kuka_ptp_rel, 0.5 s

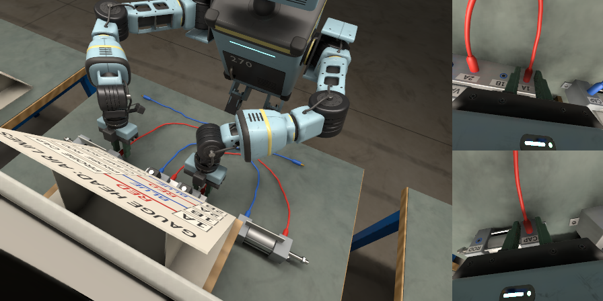R joints 129 37 -107 82 -90 71 -134, 636 -245 46, 22 0 -98, 0 100 0, 32. L joints 126 12 -104 69 91 -74 57, 639 60 47, 21 -1 -98, 1 100 0, 29. Torso joints 378. Base. Camera 920 220 739, -54 -19 -82, -43 90 8

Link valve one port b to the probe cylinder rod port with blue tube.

R: PTP_REL {A1 3.61, A2 1.59, A3 -1.16, A4 3.83, A5 0.85, A6 1.68, A7 7.41}
R: GRIP(33.5)
L: PTP_REL {A1 3.35, A2 1.86, A3 -0.87, A4 4.44, A5 1.40, A6 -1.65, A7 7.63}
L: GRIP(33.6)
SET_torso({t1 -1.2})
SET_base({forward -0.4, left 0.0, turn_left 0.00})
